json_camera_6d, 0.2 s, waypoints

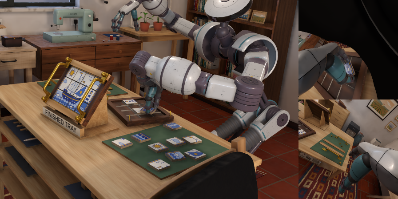R -133 -413 2400, -8 94 33, -83 12 -54, 119, tips 21 -14 152, 30 130 154, 6 130 155. L 8 38 1866, -9 95 29, -36 24 -90, 53, tips 22 -20 153, 30 -94 154, 5 -94 154. Base. Camera 693, 8 -94 -32
{"right": {"position": [-0.133, -0.413, 2.400], "rotation": [0.546, 0.314, -0.776, -0.834, 0.120, -0.538], "gripper": 0.119, "thumb": [0.021, -0.014, 0.152], "index": [0.030, 0.130, 0.154], "middle": [0.006, 0.130, 0.155]}, "left": {"position": [0.008, 0.038, 1.866], "rotation": [0.929, 0.185, -0.320, -0.358, 0.239, -0.903], "gripper": 0.053, "thumb": [0.022, -0.020, 0.153], "index": [0.030, -0.094, 0.154], "middle": [0.005, -0.094, 0.154]}, "base": [0.000, 0.000, 0.000]}

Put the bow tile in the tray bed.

{"right": {"position": [-0.132, -0.413, 2.400], "rotation": [0.546, 0.315, -0.776, -0.834, 0.120, -0.538], "gripper": 0.119, "thumb": [0.021, -0.013, 0.152], "index": [0.030, 0.130, 0.154], "middle": [0.006, 0.130, 0.155]}, "left": {"position": [0.008, 0.033, 1.881], "rotation": [0.962, 0.161, -0.219, -0.255, 0.262, -0.931], "gripper": 0.038, "thumb": [0.022, -0.031, 0.152], "index": [0.030, -0.087, 0.153], "middle": [0.006, -0.091, 0.154]}, "base": [0.000, 0.000, 0.000]}
